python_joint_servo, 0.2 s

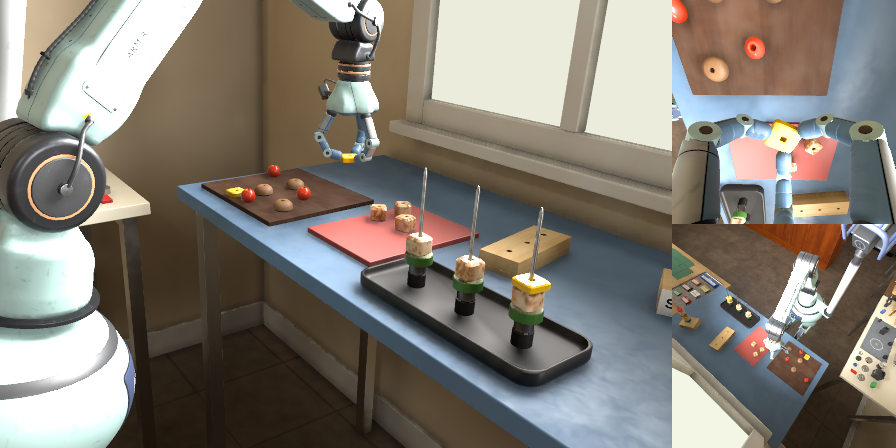R joints -23 24 82 -4 64 42, 492 203 108, 0 0 -100, 95 -31 0, 32, tips 0 -23 132, 22 12 132, -21 12 132. Torso joints 190. Base. Camera -32 -816 405, 41 84 -35, 90 -43 3
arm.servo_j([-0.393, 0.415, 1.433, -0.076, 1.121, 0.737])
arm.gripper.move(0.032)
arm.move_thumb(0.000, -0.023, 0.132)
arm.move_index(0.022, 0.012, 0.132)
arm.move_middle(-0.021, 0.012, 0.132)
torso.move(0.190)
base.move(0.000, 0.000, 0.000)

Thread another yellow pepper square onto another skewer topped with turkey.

arm.servo_j([-0.306, 0.347, 1.487, -0.061, 1.134, 0.588])
arm.gripper.move(0.018)
arm.move_thumb(0.000, -0.020, 0.130)
arm.move_index(0.012, 0.009, 0.127)
arm.move_middle(-0.011, 0.008, 0.127)
